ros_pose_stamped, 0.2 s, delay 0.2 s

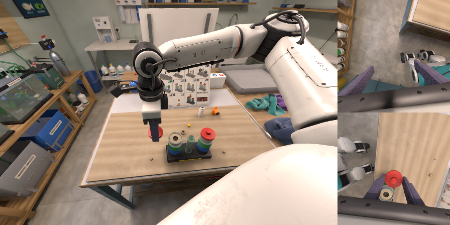R 395 -121 1025, 1 1 -100, 92 -39 1, 54. L 231 335 1129, 0 0 -100, 0 -100 0, 128. Base. Head -29 44. Camera 142 -39 1375, 63 -34 -70, -48 -88 0
right_pose: {position: {x: 0.3947, y: -0.1208, z: 1.0248}, orientation: {x: 0.835, y: 0.551, z: 0.007, w: 0.000}}
right_gripper: {position: 0.0544}
left_pose: {position: {x: 0.2311, y: 0.3348, z: 1.1290}, orientation: {x: 1.000, y: 0.000, z: -0.001, w: 0.001}}
left_gripper: {position: 0.1280}
base: {forward: 0.0000, left: 0.0000, turn_left: 0.000}
head: {pan: -0.501, tilt: 0.769}

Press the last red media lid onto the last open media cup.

right_pose: {position: {x: 0.3523, y: -0.1792, z: 1.0287}, orientation: {x: 0.835, y: 0.550, z: 0.001, w: 0.000}}
right_gripper: {position: 0.0444}
left_pose: {position: {x: 0.2309, y: 0.3349, z: 1.1291}, orientation: {x: 1.000, y: 0.000, z: 0.000, w: 0.000}}
